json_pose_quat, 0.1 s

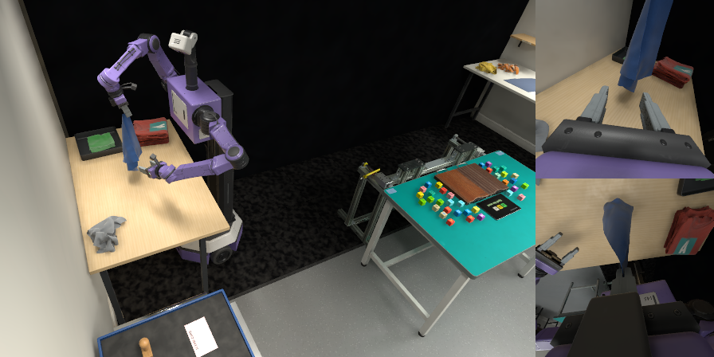R 398 -11 1232, -27 -1 -96, -5 -100 3, 2. L 400 178 1026, 27 -91 -32, -96 -28 0, 56. Base. Camera 761 1651 2219, -47 -60 -65, -83 56 8
{"right": {"position": [0.398, -0.011, 1.232], "rotation": [0.009, 0.990, -0.028, -0.136], "gripper": 0.002}, "left": {"position": [0.400, 0.178, 1.026], "rotation": [0.350, 0.650, -0.486, 0.468], "gripper": 0.056}, "base": [0.000, 0.000, 0.000]}

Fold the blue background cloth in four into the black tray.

{"right": {"rotation": [-0.004, 0.986, -0.101, -0.134], "gripper": 0.000}, "left": {"position": [0.395, 0.170, 1.023], "rotation": [0.342, 0.659, -0.474, 0.474]}}
